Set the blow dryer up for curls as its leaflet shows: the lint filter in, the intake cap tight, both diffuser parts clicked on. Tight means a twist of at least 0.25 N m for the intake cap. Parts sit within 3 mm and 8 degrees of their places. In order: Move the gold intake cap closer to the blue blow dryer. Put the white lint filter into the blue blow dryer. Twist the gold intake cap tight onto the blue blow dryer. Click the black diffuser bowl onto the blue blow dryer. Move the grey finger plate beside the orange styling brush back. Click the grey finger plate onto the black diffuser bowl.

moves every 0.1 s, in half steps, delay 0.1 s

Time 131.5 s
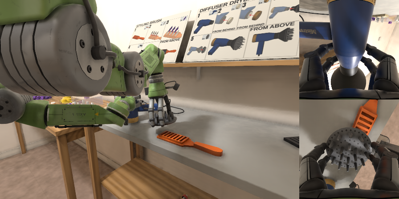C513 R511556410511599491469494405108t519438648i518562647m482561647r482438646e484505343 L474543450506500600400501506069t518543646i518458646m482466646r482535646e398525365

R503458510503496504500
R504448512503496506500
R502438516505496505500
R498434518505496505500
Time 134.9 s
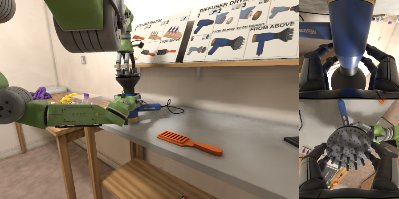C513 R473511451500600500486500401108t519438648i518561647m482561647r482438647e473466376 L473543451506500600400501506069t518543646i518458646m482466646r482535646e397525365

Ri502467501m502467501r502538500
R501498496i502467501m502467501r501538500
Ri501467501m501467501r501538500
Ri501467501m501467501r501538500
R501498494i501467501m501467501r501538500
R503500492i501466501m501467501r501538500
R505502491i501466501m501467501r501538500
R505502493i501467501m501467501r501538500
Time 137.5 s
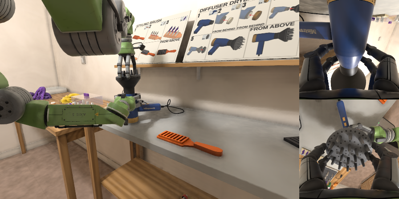C513 R474514450500600501486501401108t518437648i518561647m482561647r482438647e474469375 L473543450506500600400501506069t518543646i518458646m482466646r482534646e398525365

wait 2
R501516494
R499516496
R499518496
R499520494
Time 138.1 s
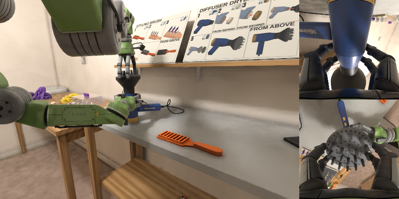C513 R474514450500600502486502401108t519438648i518561647m482561647r482438647e473470375 L473543450506500600400501506069t518543646i518458646m482466646r482534646e398525365

hold
R501522494
R501524494t500521502i500467501m500466501r500536500
hold
R501526494
hold
R501526492
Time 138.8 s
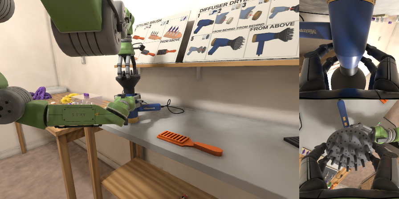C513 R474514450500600502486502401107t519438648i518561647m482561647r482438646e474470375 L473543450506500600400501506069t518543646i518458646m482466646r482534646e398525365

hold
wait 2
R499520494
R499514492
R499508494
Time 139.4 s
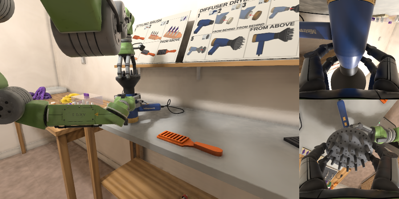C513 R474514450500600502486502401107t519438648i518561647m482561647r482438646e474470375 L473543450506500600400501506069t518543646i518458646m482466646r482534646e398525365

R499502494
R499502494
R497502494
R499502494500500502500
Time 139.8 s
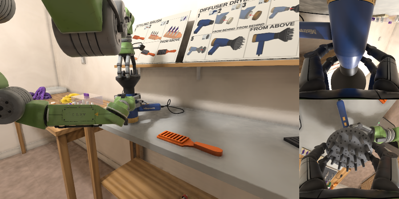C513 R474514450500600501486501401107t519438648i518561647m482561647r482438646e473469375 L473543450506500600400501506069t518543646i518458646m482466646r482535646e397525365

R499504494501500504500
R501506494501500506500
R501508494501500506500
R499508494501500506500
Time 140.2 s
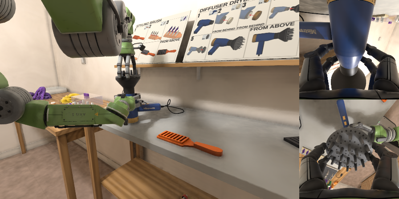C513 R474514450498600502486502401107t519438648i518561647m482561647r482438646e474470374 L473543450506500600400501506069t518543646i518458646m482466646r482535646e397525365

R499510496501500506500
R499512496
R499514496
R497514496
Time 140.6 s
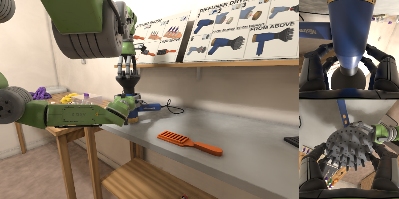C513 R474514450495600504486503401107t519438648i518561647m482561647r482438647e475471374 L473543450506500600400501506069t518543646i518458646m482466646r482535646e397525365

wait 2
R499514496
Rt499515502i500475502m500474502r500527502
R499508496t500505501i500492502m500491502r500509502
R499504494t500499500i500501500m500501500r500499500
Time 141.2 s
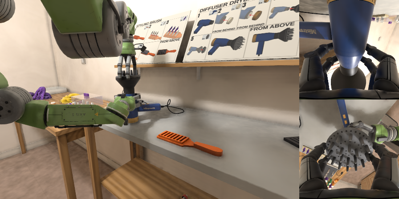C513 R474514450495600504486503401107t519438648i518561647m482561647r482438647e475471374 L473543450506500600400501506069t518543646i518458646m482467646r482535646e398525365

R499500494t500499500i500501500m500501500r500499500
R499498494t500499500i500501500m500502500r500499500
R501496494t500499500i500502500m500502500r500499500
Rt500495500i500506500m500505500r500495500
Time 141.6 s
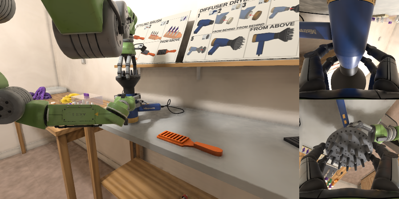C513 R474514450495600503486502401112t519435647i518563647m482563647r482435646e475470374 L473543451506500600400501506069t518543646i518458646m482466646r482535646e397525365

R501496496t499494500i500506500m500505500r500494500
R500496498500500498500t499497500m500504500
R500492498r500499501
R499488496499500496500
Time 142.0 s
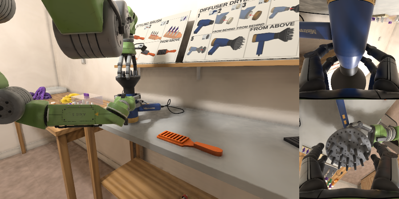C513 R474513450495600503486502401124t519429647i518569647m482569647r482430646e475470374 L473543451506500600400501506069t518543646i518458646m482466646r482535646e397525365

R501482496497500494500
R501478496497500494500r500501500
R501480496497500494500
R501482496
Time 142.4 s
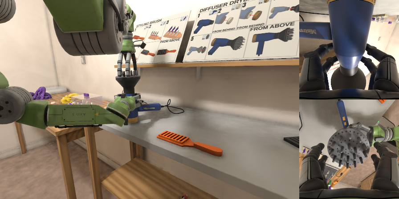C513 R474511450498600501486501401124t519430647i518570647m482570647r482429647e474467375 L473543451506500600400501506069t518543646i518458646m482466646r482535646e397525365

hold
hold
hold
R499498496500502500500t500505500i500495500m500495500r500505500
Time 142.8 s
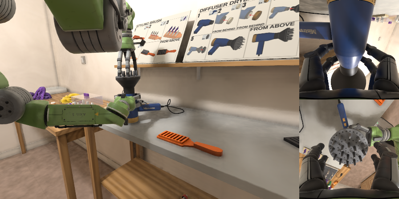C513 R475508450500600500486500401124t519430647i518570647m482570647r482430647e474465375 L473543451506500600400501506069t518543646i518458646m482466646r482535646e397525365

R498498498500504500500t500511500i500490500m500489500r500511500
R498498498500506500500t500511500i500489500m500489500r500511500
R497500496500506500500t500508499i500490499m500489499r500510499
R497500496500506500500t500505499i500497499m500496499r500504499
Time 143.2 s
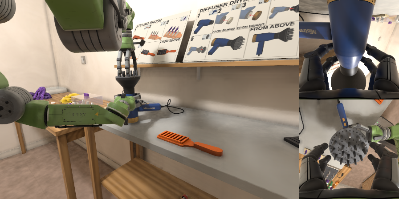C513 R474508450500600500483500402102t519441647i518559647m482559647r482441647e474464376 L473543451506500600400501506069t518543646i518458646m482466646r482535646e397525365

R497500496502508500500t500504500i500496500m500496500r500504500
R497500496502508500500t500498501i500494501m500494501r500506501
R497500496500506500500t500505501i500482500m500482500r500518500
R498500498500504500500t500502500i500499500m500499500r500501500
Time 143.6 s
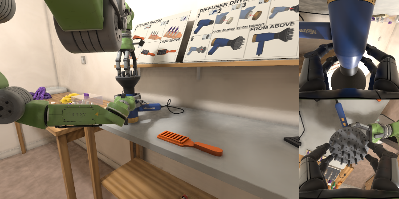C513 R474509450500600501478501403092t519444647i518552647m482551647r482448647e473465375 L473543451506500600400501506069t518543646i518458646m482466646r482535646e397525365

Rt500505500i500495500m500495500r500505500
R497502496t500500499i500507500m500507500r500494500
R499504496m500507499r500494499
R499504496m500507499r500493499
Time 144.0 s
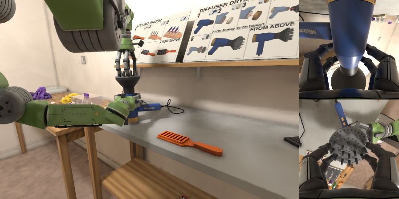C513 R473509451500600501476501403086t519448647i518550647m482550647r482450647e473464376 L473543451506500600400501506069t518543646i518458646m482466646r482535646e397525365

R501502496t500499500m500502500r500498500
Ri500500499m500499500
Rr500501500
Rr500501500
hold
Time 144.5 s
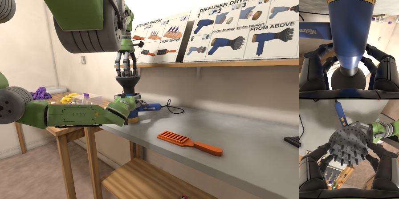C513 R473510451500600501476501403090t519447647i518553646m482553646r482447647e473465376 L473543451506500600400501506069t518543646i518458646m482466646r482535646e397525365

hold
R501500496
R501502496
R501504496
R501504496
R501504494
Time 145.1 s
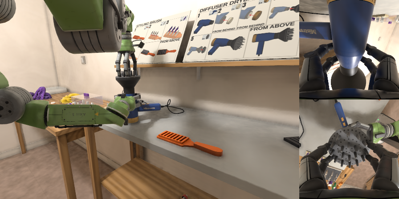C513 R474511450500600501476501403090t519447647i518553646m482553646r482447647e473466376 L473543451506500600400501506069t518543646i518458646m482466646r482535646e397525365

R499502494
R499504496
R499506496
R499508496r500501500
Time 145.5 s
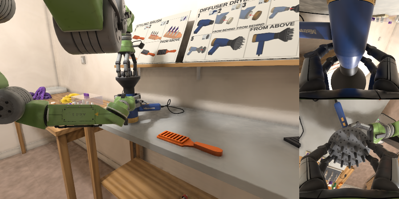C513 R474512450500600501476501403090t519447647i518553646m482553646r482446646e473466375 L473543451506500600400501506069t518543646i518458646m482466646r482535646e397525365

R499510496i500500501
R499512496
R499514496m500499501
R499518496
R499520496r500500501
R499522496i500498501m500498501
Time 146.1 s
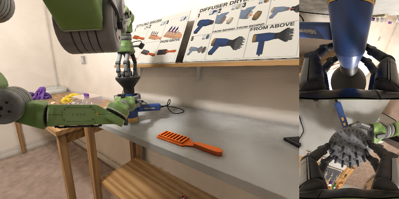C513 R474512451500600501476501403092t519447647i518554646m482554646r482448646e473467376 L473543450506500600400501506069t518543646i518458646m482467646r482535646e398525365

R499524496
R499528496r500499501
R499530496i500497501m500497501
R499532496
R499534496i500496501
R500500500500500500500m500496500r500498501 L500498500
R500500498
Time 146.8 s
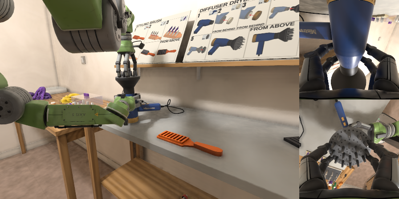C513 R474512451499600501476501403092t519447647i518555646m482555647r482448646e474466376 L473543450506500600400501506069t519543646i518458646m482467646r482535646e398525365

Ri500497501m500498500
Ri500499500m500501500r500501500
hold
Rm500501500
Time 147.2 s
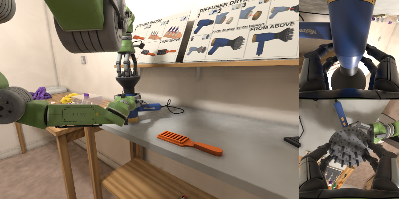C513 R474512451499600501476500403090t519447647i518552647m482552647r482446647e474466376 L473543451506500600400501506069t518543646i518458646m482466646r482535646e398525365

Rm500499500r500500499
R501498494500502498500t500505500i500495500m500495500r500504500
R499494494r500505500
R499492494500500500500t500501500i500499500m500499500r500501500e500506502 Le502498500
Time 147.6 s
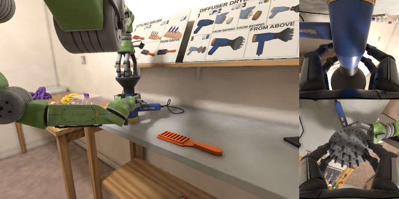C513 R474512451500600501476501403090t519447647i518552647m482552647r482446647e473466376 L473543451506500600400501506069t518543646i518458646m482466646r482534646e398525365

R499490496t500503500i500494500m500493500r500509500e502506502
R501492496t500505500i500490500m500489500r500512501e502502502
Rt500507500i500490500m500489500r500511501e502498500
R501496496t500511500i500488500m500486500r500512500
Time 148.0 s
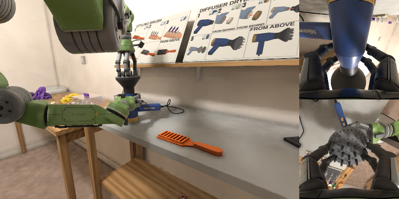C513 R474511450500600500476500403081t519450647i518547647m482548647r482451647e473467376 L473543451506500600400501506069t518543646i518458646m482466646r482534646e398525365

Rt500512499i500487499m500485499r500513499
Rt500513499i500485499m500484499r500515499
Ri500484499m500483499r500515499
Rt500510500i500487499m500486499r500511500
Rt500507500i500491500m500489500r500508500
Rt500505500i500495500m500493500r500504500
Rt501504500i500496500m500495500r500503500
R499494496
Rt500506500i500493500m500492500r500506500
R499492496t500508500i500491500m500490500r500508500
Ri500490500m500489500r500509500
R499490496
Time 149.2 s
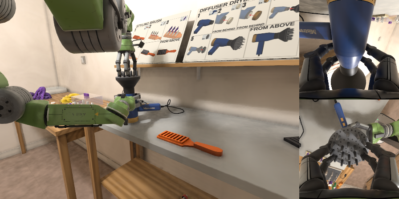C513 R474510450500600500476500403080t518451647i518546647m482547647r482452647e473466376 L473543451506500600400501506069t518543646i518458646m482466646r482535646e397525365

Ri500491499m500490499r500508500
R499498496 L499496496
hold
hold
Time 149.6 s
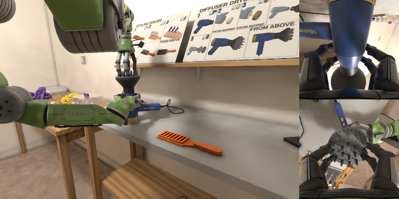C513 R474510450500600500476500403079t518451647i518546647m482547647r482452647e473466376 L473543451506500600400501506069t518543646i518458646m482466646r482534646e397525365

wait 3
Ri500492500m500491500
Rt500504500i500496500m500496500r500504500
Rt500499500i500501500m500501500r500499500
hold
Rt500498500i500501500m500501500r500498500
Rt500498500i500502500m500502500r500498500
Rt500497500i500503500m500503500r500496500
Rt500492500i500510500m500509500r500491500
Rt500487500i500515500m500514500r500486500
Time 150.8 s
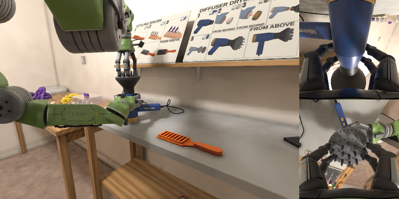C513 R473510450500600500476500403086t518448647i518549647m482550647r482449647e473466376 L473543451506500600400501506069t518543646i518458646m482466646r482535646e397525365

Rt500484500i500518500m500517500r500483500
Rt500487500i500517499m500516499r500484499
hold
Rt500495500i500505500m500505500
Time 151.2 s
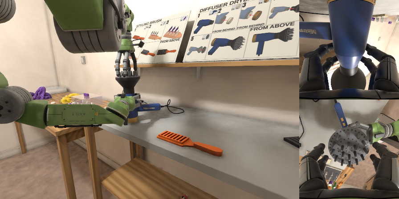C513 R473510450500600500476500403119t518432647i518566647m482566647r482433647e473466376 L473543451506500600400501506069t518543646i518458646m482466646r482535646e397525365

Rt500498499
Rt500499500
hold
hold
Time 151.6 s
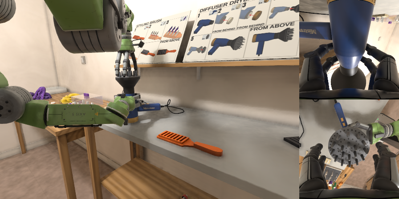C513 R473510450500600500476500403126t518425646i518575647m482574647r482426646e473466376 L473543451506500600400501506069t518543646i518458646m482466646r482535646e397525365

R501496496
R501492496
R501488496504500499500
R499482496512500500500
R499472492520500499500
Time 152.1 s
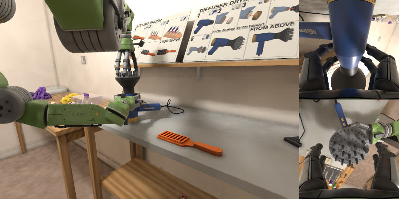C513 R474509451500600501476501403126t518425647i518574647m482574647r482426646e473466376 L473543451506500600400501506069t518543646i518458646m482466646r482535646e397525365

R500462484526500500500
R504464469532502500500
R514470454534504499500
R528478436532506500500
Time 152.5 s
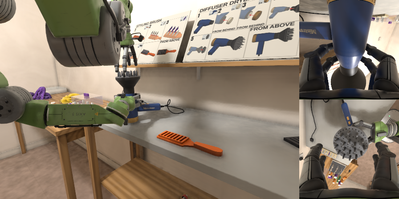C513 R474503449500598520476520405126t518425647i518574647m482574647r482426646e473474367 L473543451506500600400501506069t518543646i518458646m482466646r482535646e397525365

R541484418528508500500
R548490411522510499500
R549494413516510496500e513554430 Le502498500
R551498416509512495500
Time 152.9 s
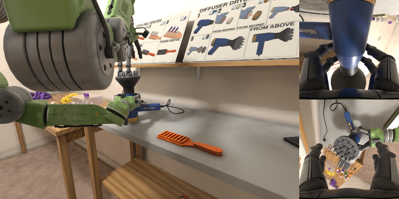C513 R482499434502591541471540413126t518425647i518574647m482574647r482426646e476488347 L473543451506500600400501506069t518543646i518458646m482466646r482535646e397525365

R556504420505512493500
R556506422503514494500
R556510424501514492500 L500498498
R554514420501514492500
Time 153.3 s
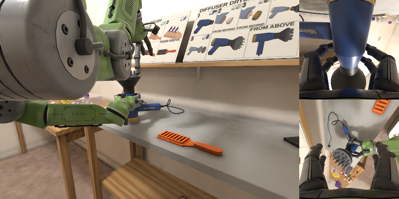C513 R492499419508588547466547419126t518425647i518574647m482574647r482426646e478497333 L473543451506500600400501506069t518543646i518458646m482466646r482535646e398524365

R553516416501514492500
R551518416503516494500
R552520420503516494500
R552524424501514494500
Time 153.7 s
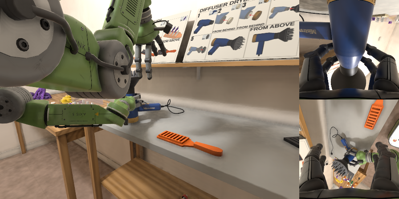C513 R505501401519585549460552425126t518425647i518574647m482574647r482426646e478503320 L473543451506500600400501506069t518543646i518458646m482466646r482535646e398524365

R555528428501516494500
R557532428501516494500
R557536430501516494500
R556536434501514494500
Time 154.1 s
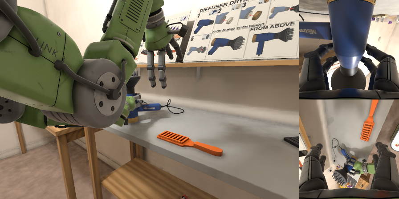C513 R517507386528583549454556431126t518425647i518574647m482574647r482426646e476510309 L473543451506500600400501506069t518543646i518458646m482466646r482535646e398524365

R550532441501514494500
R540526452501512496500
R528520466499508496500
R515512480
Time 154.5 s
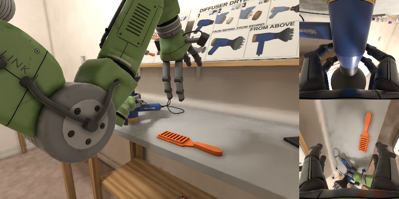C513 R528513374535581547450559436126t518425647i518574647m482574647r482426646e473517302 L474543451506500600400501506069t518543646i518458646m482466646r482535646e398524365

R505506491500502498500
R499502496500502500500
hold
hold
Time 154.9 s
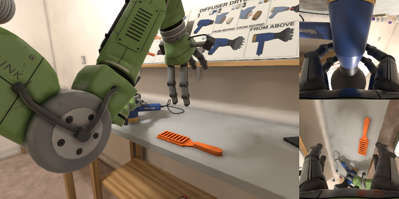C513 R530515371537581546449559437126t518425647i518574647m482574647r482426646e472518301 L474543451506500600400501506069t518543646i518458646m482466646r482535646e398524365

L498484498
L495466497
L495462497495500495500
L498472498488498487500
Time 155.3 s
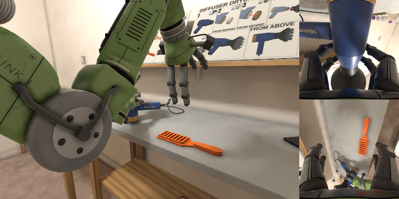C513 R530515371537581546449559437126t518425647i518574647m482574647r482426646e472518302 L473540451506500600400501506069t518543646i518458646m482466646r482535646e397524365

L496486501484496484500
L496492501481494482500
L494494501479494481500
R498498498 L494494501477494479500
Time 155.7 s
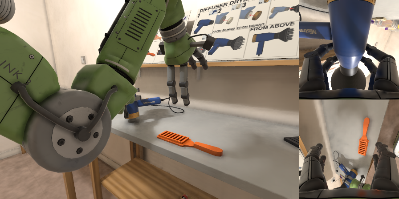C513 R530515371537581546449559437126t518425647i518574647m482574647r482426646e472518302 L473537451504510599401512502069t518543646i518458646m482466646r482535646e397522365

L494494503477494479500
L494494501479494481500
L494494503479494481500
L492496503477494481500
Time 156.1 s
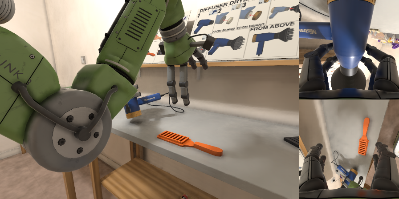C513 R530515371537581546449559437126t518425647i518574647m482574647r482426646e472518301 L472537451502526596403526495069t518543646i518458646m482467646r482535646e397520365

L494496503475492481500
L492496501476492483500
L494494501477492483500
L492494501477492483500
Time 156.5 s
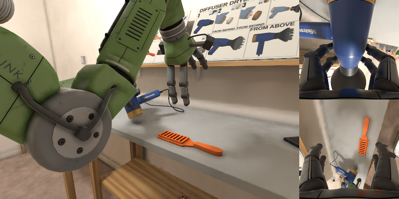C513 R530515372537581546449559437126t518425647i518574647m482574647r482426646e472518302 L471538452502542591408536485069t518543646i518458646m482467646r482535646e398518366

L492494501476492483500
L490494501476490485500
L490496503474490487500
L491496505474488489500
